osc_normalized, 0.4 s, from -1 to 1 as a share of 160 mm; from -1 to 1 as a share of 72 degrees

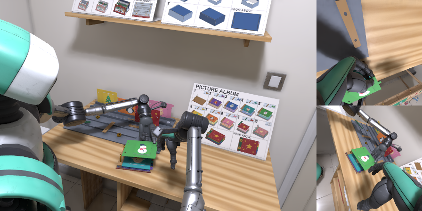R 482 19 167, -1 -2 -100, 6 100 -2, 86, tips 16 -4 124, 24 97 126, 6 97 125, -10 41 66, -21 39 60. L 531 212 78, -22 -97 -7, -9 -5 99, 0, tips 15 -41 124, 23 -54 125, 6 -53 125, -11 -42 56, -22 -42 51. Base. Camera 147 -502 679, 42 78 -45, 89 -44 8

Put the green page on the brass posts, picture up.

[0.000, 0.000, 0.000, 0.000, 0.000, 0.000, -0.78, 0.000, 0.000, 0.000, 0.000, 0.000, 0.000, 0.000, 0.000, 0.000, 0.000, 0.000, 0.000, 0.000, 0.000, 0.000, -0.090, 0.042, -0.071, -0.011, 0.007, -0.007, 1.00, 0.000, 0.000, 0.000, 0.000, 0.000, 0.000, 0.000, 0.000, 0.000, 0.000, 0.000, 0.000, 0.000, 0.000, 0.000, 0.000, 0.000, 0.000]
